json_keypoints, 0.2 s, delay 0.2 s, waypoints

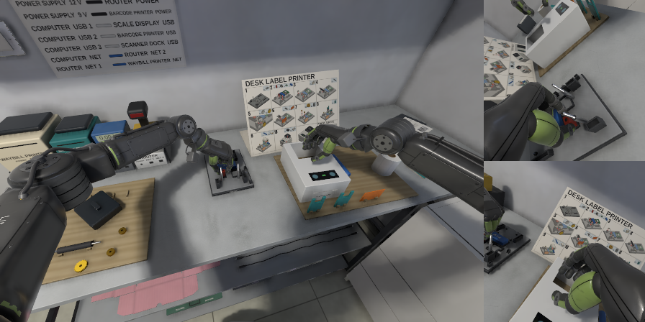R 575 -217 971, 16 31 -94, 91 32 26, 30, tips 15 24 124, 21 69 126, 4 69 125, -12 70 122, -28 72 109. L 594 68 868, 4 2 -100, -24 97 1, 2, tips 17 -35 124, 17 -60 125, 7 -45 63, -10 -43 56, -22 -42 51. Base. Head 0 44. Camera 106 -1 1381, 72 0 -69, 0 -100 0
{"right": {"points": [555.7, -253.8, 1083.6, 552.5, -224.6, 964.7, 597.8, -208.5, 977.8], "thumb": [15.0, 24.3, 124.5], "index": [20.9, 68.9, 125.6], "middle": [4.1, 69.3, 125.4], "ring": [-12.4, 70.1, 121.7], "little": [-27.8, 72.0, 109.4]}, "left": {"points": [588.5, 65.6, 988.1, 590.9, 79.1, 868.4, 596.3, 57.6, 868.1], "thumb": [17.1, -35.0, 124.1], "index": [16.8, -59.7, 125.1], "middle": [6.5, -44.6, 63.2], "ring": [-9.8, -43.0, 55.9], "little": [-22.0, -42.1, 50.9]}, "base": [0.0, 0.0, 0.000], "head": [0.001, 0.760]}

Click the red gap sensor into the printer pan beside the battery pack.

{"right": {"points": [555.8, -253.7, 1083.6, 552.7, -224.6, 964.6, 597.8, -208.5, 977.7], "thumb": [15.1, 24.0, 124.5], "index": [20.9, 69.1, 125.6], "ring": [-12.4, 69.7, 121.7], "little": [-27.6, 71.6, 109.3]}, "left": {"points": [593.9, 66.7, 980.4, 592.3, 78.1, 860.5, 597.2, 58.7, 860.3], "thumb": [19.6, -60.2, 113.8], "index": [20.2, -33.8, 113.1], "middle": [6.5, -44.6, 63.1], "ring": [-9.9, -43.2, 55.9], "little": [-21.6, -42.1, 50.8]}, "head": [0.003, 0.759]}
